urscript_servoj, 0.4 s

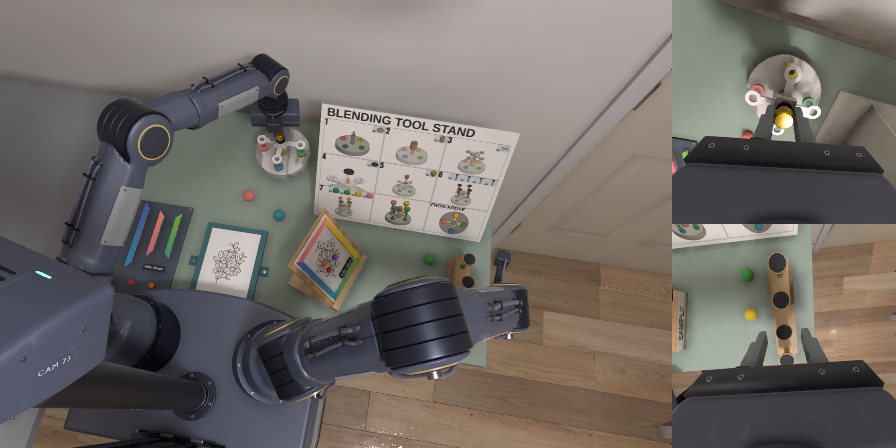R joints 51 8 -15 115 14 34 -79, 248 -524 135, 25 0 -97, 0 -100 0, 48. L joints -25 70 -4 52 -16 67 40, 596 -33 98, 0 0 -100, 17 -99 0, 26. Torso joints 542. Base. Camera -9 -276 1105, 36 6 -93, 17 -99 0
servoj([0.8976, 0.1418, -0.2647, 2.0066, 0.2453, 0.5863, -1.3728]) # right
rq_move(143) # right
servoj([-0.4343, 1.2246, -0.0715, 0.9125, -0.2712, 1.1617, 0.7051]) # left
rq_move(195) # left
set_torso([0.542])
set_base([0.000, 0.000, 0.0000])

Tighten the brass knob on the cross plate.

servoj([-0.3852, 1.2250, 0.0438, 0.9131, -0.3919, 1.1796, 0.1041]) # left
rq_move(200) # left
set_base([0.000, 0.000, -0.0001])
